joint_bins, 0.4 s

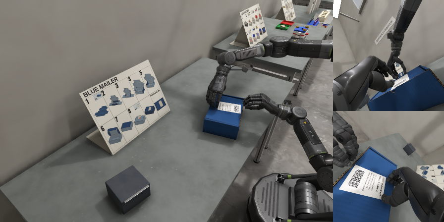R joints 85 13 -89 57 112 -59 -51, 568 28 876, 0 1 -100, 6 100 1, 42, tips 15 20 124, 21 76 125, 4 77 126, -12 76 121, -27 79 109. L joints 5 11 -55 117 -82 -60 74, 429 21 899, 88 4 -47, -47 -4 -88, 16, tips 15 -31 125, 21 -62 126, 4 -61 125, -12 -62 121, -28 -64 109. Torso joints 266. Base. Camera 428 1034 1550, 31 -74 -60, -92 -39 1

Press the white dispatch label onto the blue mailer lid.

128 128 128 128 128 128 128 125 128 127 128 128 128 128 128 127 128 128 128 128 128 128 128 125 129 127 132 126 127 127 39 128 128 128 128 128 128 128 128 128 128 128 128 128 128 128 128 128 128 128
